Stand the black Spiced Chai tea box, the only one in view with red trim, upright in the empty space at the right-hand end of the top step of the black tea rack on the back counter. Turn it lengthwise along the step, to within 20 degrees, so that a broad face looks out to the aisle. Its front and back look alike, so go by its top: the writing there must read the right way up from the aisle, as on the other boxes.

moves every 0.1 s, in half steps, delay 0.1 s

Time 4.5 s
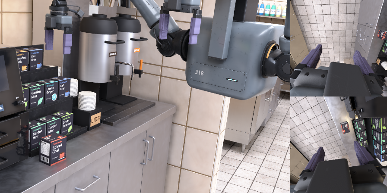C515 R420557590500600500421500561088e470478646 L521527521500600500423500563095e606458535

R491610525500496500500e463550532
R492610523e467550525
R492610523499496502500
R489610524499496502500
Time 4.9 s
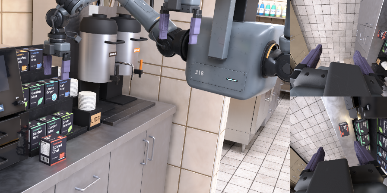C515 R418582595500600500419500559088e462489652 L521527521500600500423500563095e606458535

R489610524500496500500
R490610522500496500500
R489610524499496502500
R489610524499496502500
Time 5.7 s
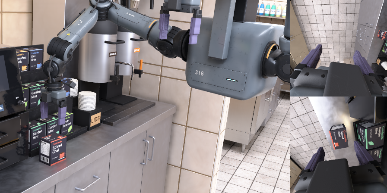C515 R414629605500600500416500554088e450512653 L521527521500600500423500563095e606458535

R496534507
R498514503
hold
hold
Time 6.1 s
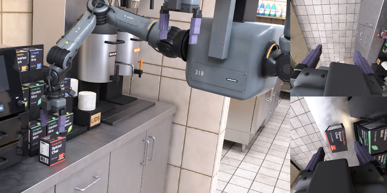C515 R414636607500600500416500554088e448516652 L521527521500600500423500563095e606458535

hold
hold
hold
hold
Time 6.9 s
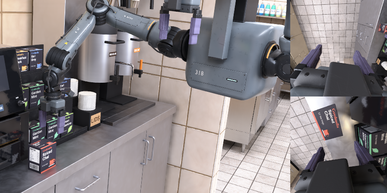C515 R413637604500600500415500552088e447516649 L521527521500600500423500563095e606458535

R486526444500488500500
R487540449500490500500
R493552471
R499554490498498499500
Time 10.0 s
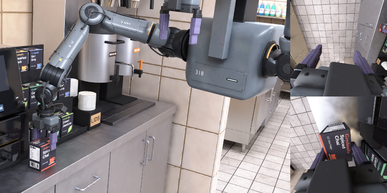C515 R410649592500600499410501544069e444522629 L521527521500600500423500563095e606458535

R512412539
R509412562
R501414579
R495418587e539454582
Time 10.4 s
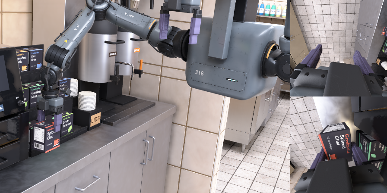C515 R412631600500600499410500544069e448510644 L521527521500600500423500563095e606458535

R490422591e545454571
R488422594e547456563
R489424597e550456554
R488426599e552452543
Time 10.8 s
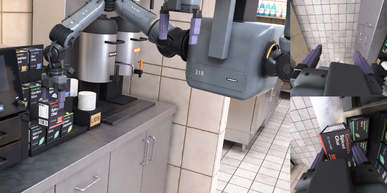C515 R411613620500600499410501544069e458500661 L521527521500600500423500563095e606458535

R487430601
R487428601
R487432601
R488436603
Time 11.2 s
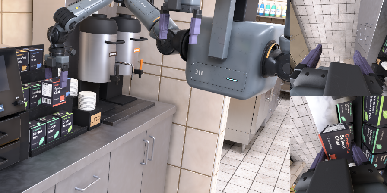C515 R408597642500600499410501544069e470490670 L521527521500600500423500563095e606458535

R491438605
R493442606502502501500
R494450609
R493456611
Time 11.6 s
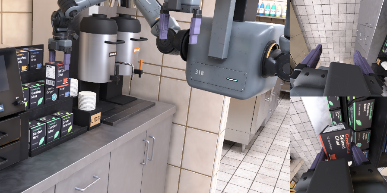C515 R406583665500600500411500545069e478484673 L521527521500600500423500563095e606458535

R492458612
R489462613
R475468610
R456476602
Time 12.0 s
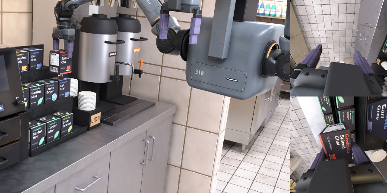C515 R404573690500600500411500545069e480483674 L521527521500600500423500563095e606458535

R439486587
R428494574
R424500558
R425504543e436608491
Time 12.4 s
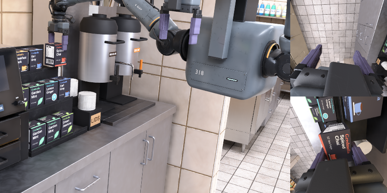C515 R392569710500600499411500545069e465496669 L521527521500600500423500563095e606457535

R443506528e460594505
R464506519e479578513
R481504510
hold
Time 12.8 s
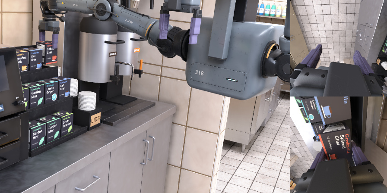C515 R380570718501600500411501545069e455517669 L521527521500600500423500563095e606458535

hold
hold
R498508499
R497514498
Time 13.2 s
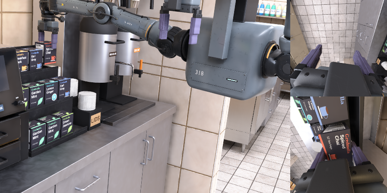C515 R379570718500600500411500545069e454519670 L521527521500600500423500563095e606458535

R498522499
R498528499
R499526497
R501518498
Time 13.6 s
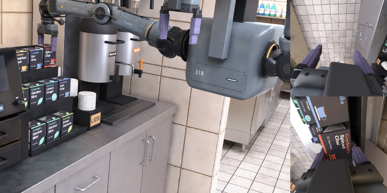C515 R378575718500600500411500545069e454520670 L521527521500600500423500563095e606458535

hold
hold
R500502500500500500507
hold
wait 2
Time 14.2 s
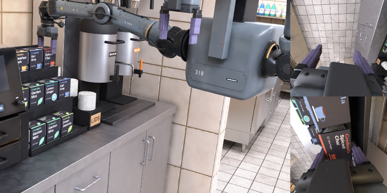C515 R378577717500600500411500545069e454519670 L521527521500600500423500563095e606458535

hold
hold
R500496500
R500486500
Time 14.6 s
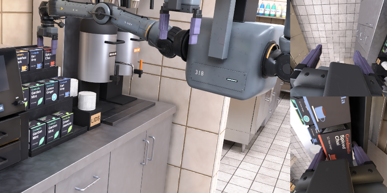C515 R378577717500600500411500545076e454519670 L521527521500600500423500563095e606458535

R500470500500500500518
R501446498
R506428494
R522442485
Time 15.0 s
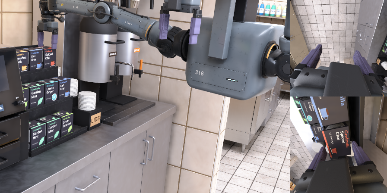C515 R379568717500600500411500545076e454518669 L521527521500600500423500563095e606458535

R542468478e525410480
R557482472
R571488464
R584488458
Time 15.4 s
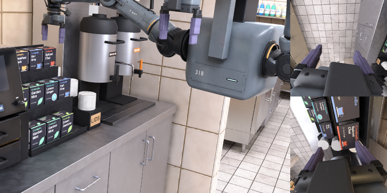C515 R388561712499600500411499545094e460501666 L521527521500600500423500563095e606458535

R592490455
R592492455
R587494455
R575494460e575470533
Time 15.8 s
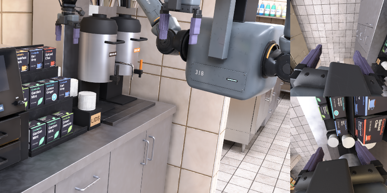C515 R408559702499600500411499545094e481481671 L521527521500600500423500563095e606458535

R552496472e551492531
R530498483e528502523
R514500492e510502510
hold
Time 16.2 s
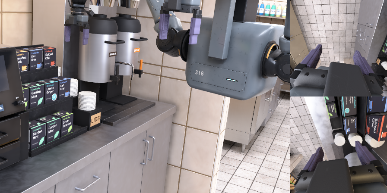C515 R418558697500600500411500545094e494478678 L521527521500600500423500563095e606458535

hold
R500500500
hold
hold
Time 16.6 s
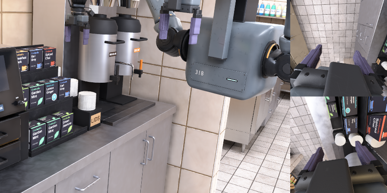C515 R418558697500600500411500545094e494478678 L521527521500600500423500563095e606458535

hold
hold
hold
hold
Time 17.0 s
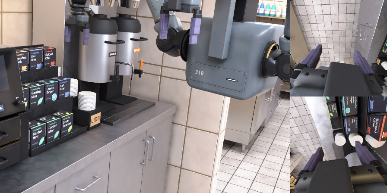C515 R418558697500600500411500545094e494478678 L521527521500600500423500563095e606458535

hold
hold
hold
hold
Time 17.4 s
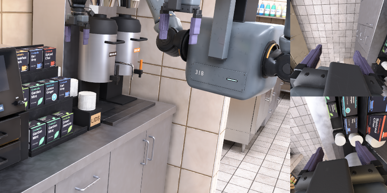C515 R418558697500600500411500545094e494478678 L521527521500600500423500563095e606458535

done
